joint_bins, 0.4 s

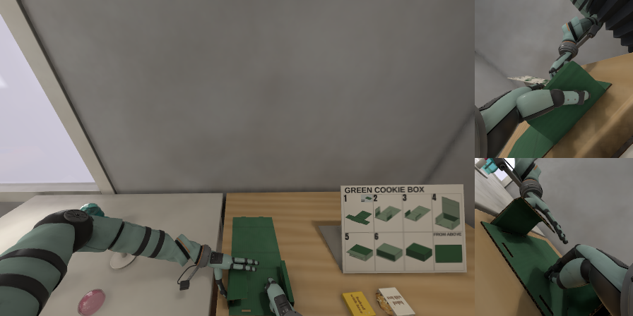R joints -1 17 -38 118 -12 -44 44, 400 -46 771, 47 18 -86, 80 32 51, 0, tips 11 43 101, 17 41 105, 3 44 104. L joints 77 51 -110 92 23 31 25, 434 62 778, 4 -47 -88, -6 88 -47, 81, tips 74 -22 83, 22 -120 82, 4 -129 86. Torso joints 230. Base. Camera 160 12 1382, 87 11 -48, 12 -99 -2

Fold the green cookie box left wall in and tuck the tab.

128 128 128 128 128 128 128 0 128 128 128 128 128 128 128 128 128 128 127 126 126 128 131 131 237 128 128 128 128 128 128 128 128 128 128 128 128 128
